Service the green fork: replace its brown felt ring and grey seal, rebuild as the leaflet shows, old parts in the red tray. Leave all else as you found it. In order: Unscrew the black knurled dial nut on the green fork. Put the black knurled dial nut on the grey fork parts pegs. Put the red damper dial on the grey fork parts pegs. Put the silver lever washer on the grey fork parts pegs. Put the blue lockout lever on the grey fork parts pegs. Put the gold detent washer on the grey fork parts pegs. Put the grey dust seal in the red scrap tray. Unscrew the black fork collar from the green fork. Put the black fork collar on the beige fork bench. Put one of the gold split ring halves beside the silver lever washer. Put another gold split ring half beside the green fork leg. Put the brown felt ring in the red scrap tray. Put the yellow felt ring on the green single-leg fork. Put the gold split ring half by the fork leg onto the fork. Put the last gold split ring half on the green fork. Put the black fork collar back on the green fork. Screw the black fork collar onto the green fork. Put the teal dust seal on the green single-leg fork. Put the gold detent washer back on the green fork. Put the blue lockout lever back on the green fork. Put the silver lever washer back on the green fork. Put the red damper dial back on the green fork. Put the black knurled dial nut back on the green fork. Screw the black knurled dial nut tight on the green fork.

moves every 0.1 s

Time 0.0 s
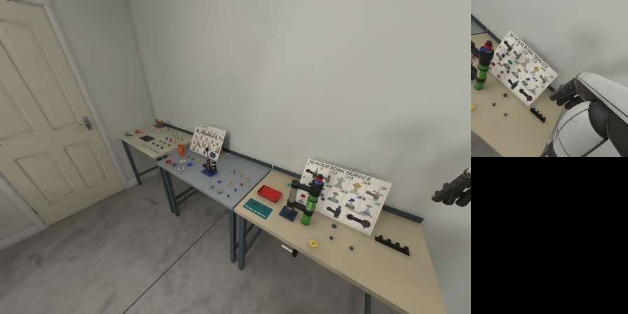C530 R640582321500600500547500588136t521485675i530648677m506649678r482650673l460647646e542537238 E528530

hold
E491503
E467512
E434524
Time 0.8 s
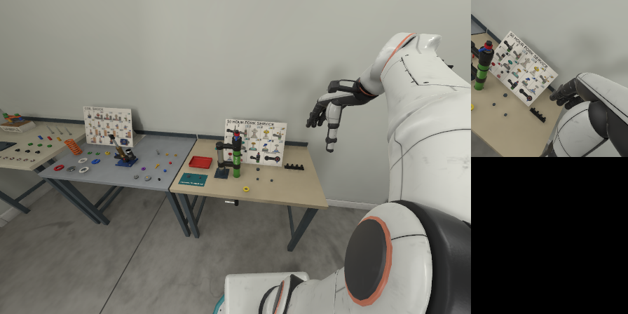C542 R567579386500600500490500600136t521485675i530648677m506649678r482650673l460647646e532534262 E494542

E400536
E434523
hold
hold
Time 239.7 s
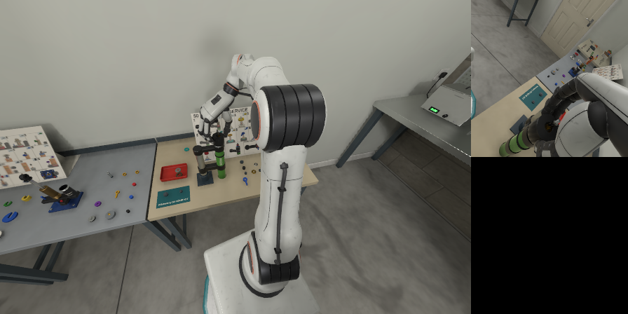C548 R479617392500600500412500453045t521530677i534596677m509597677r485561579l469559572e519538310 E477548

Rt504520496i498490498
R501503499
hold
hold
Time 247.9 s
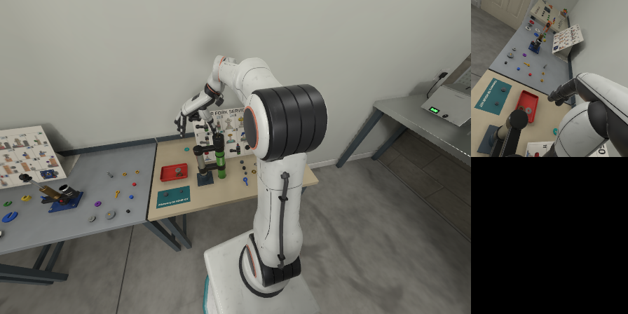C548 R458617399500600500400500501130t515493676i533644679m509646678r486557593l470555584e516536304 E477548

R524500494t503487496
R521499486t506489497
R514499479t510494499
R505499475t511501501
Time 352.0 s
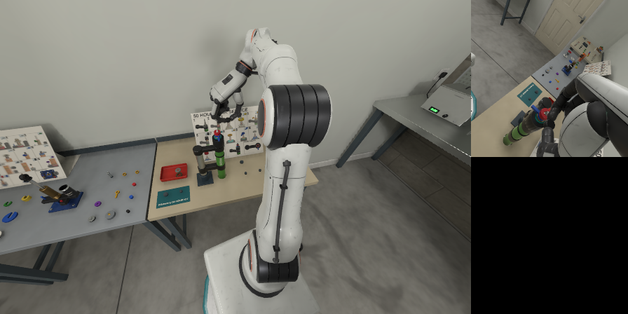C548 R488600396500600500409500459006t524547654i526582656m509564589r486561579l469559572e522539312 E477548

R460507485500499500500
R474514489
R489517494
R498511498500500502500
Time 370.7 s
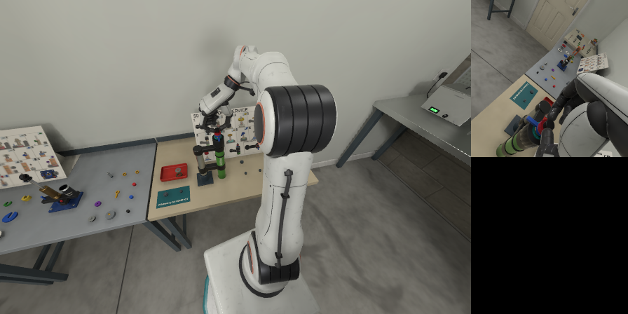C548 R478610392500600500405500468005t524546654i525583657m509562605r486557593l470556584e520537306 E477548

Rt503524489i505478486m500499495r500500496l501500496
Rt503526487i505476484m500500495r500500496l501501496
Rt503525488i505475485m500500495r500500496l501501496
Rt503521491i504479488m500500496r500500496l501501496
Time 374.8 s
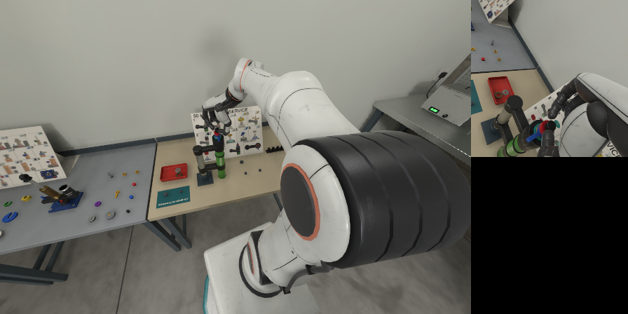C548 R479610392498600500425498566016t522540654i525591657m509563592r486559582l469558574e524532273 E477548

Rt498486512i497515509m500498510r500498509l501499506
Rt498491511i497511511m500500508l500499504
Rt497496506r500499506
Rm500501503l501500502
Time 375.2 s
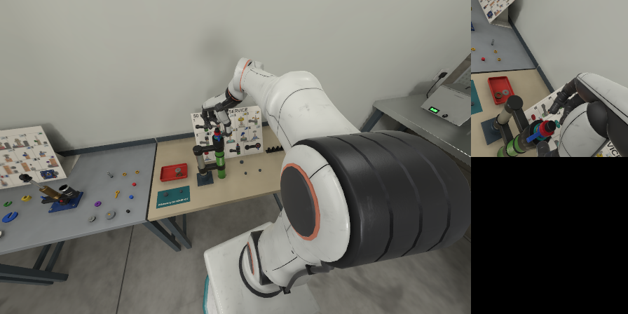C548 R478610392498600500425498566037t520526666i522608667m509562604r486557591l469556580e524532273 E477548

Rr500500503l501500502
Rt501499500l501500502
R502499500500501499500t503499500l500500503
R503498501500502498500
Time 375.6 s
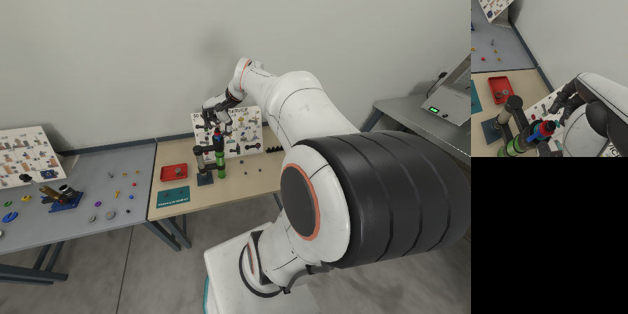C548 R479610392498600500425499566038t520526666i521608667m509562605r486557594l470556583e524532273 E477548

R502498501m500500501
hold
R501495500
R501488499
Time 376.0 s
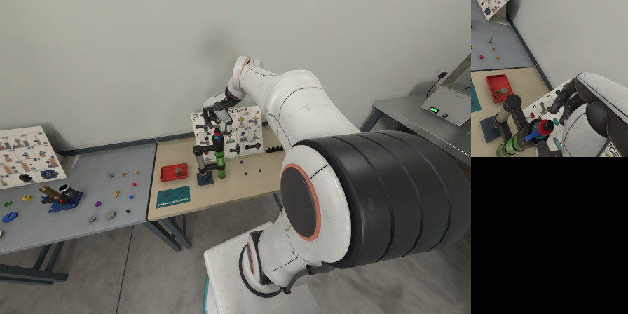C548 R479609392500600500426500567038t522526666i521608667m509562606r486557594l469556584e524532273 E477548

R503478496
R505469492
R511465482
R517467473
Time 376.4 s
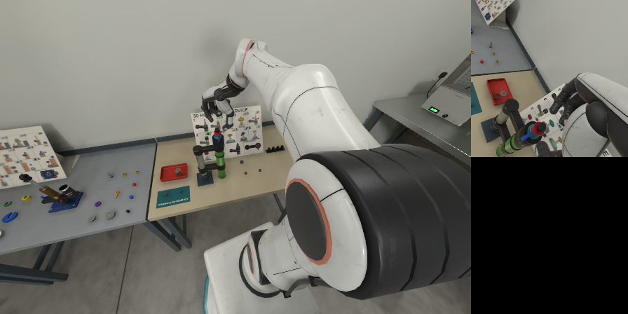C548 R482597388499600501426499567038t522526666i521608667m509562606r486557594l469556584e525533267 E477548

R520471466
R521475465
R518481470
R513487479
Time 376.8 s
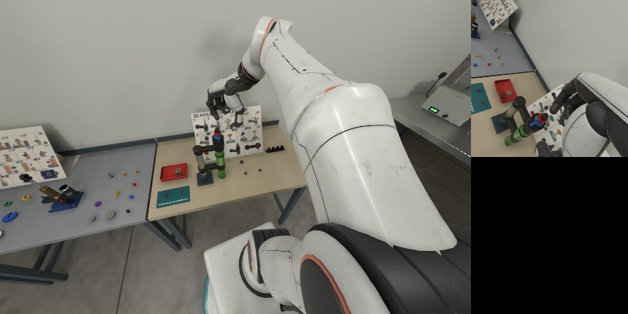C548 R490586375499600502426498567038t522526666i521608667m509562606r486557594l469556584e525536253 E477548

R507494490
hold
hold
hold
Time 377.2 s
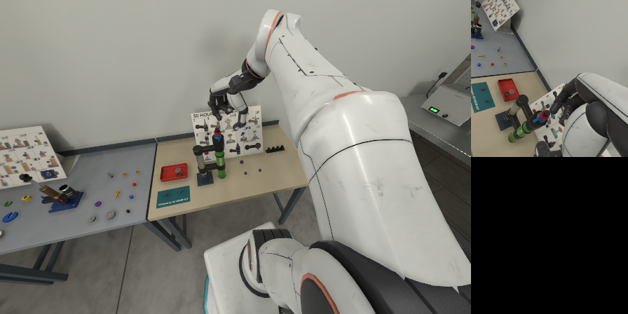C548 R492584372499600501426499567038t522526666i521608667m509562606r486557594l469556584e524536251 E477548

hold
hold
hold
hold
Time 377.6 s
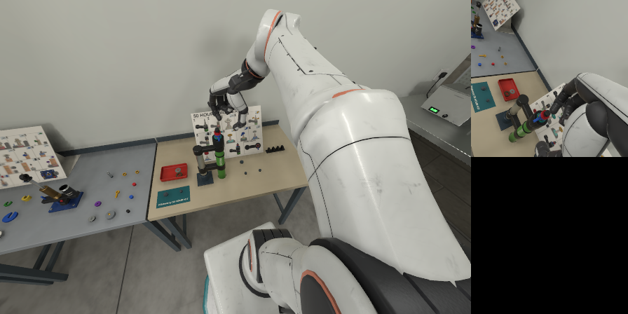C548 R492585372500600500426500567038t522526666i521608667m509562606r486557594l469556584e524536252 E477548

hold
hold
hold
hold
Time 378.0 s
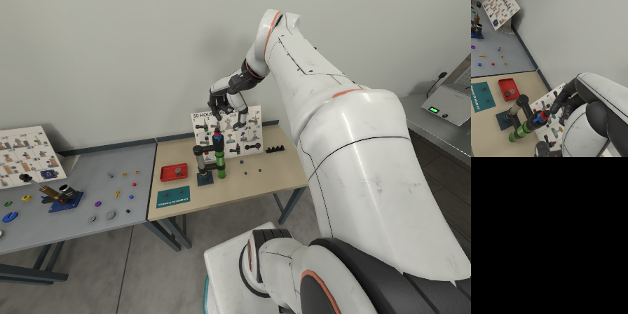C548 R492585372500600500426500567038t522526666i521608667m509562606r486557594l469556584e524536252 E477548

done
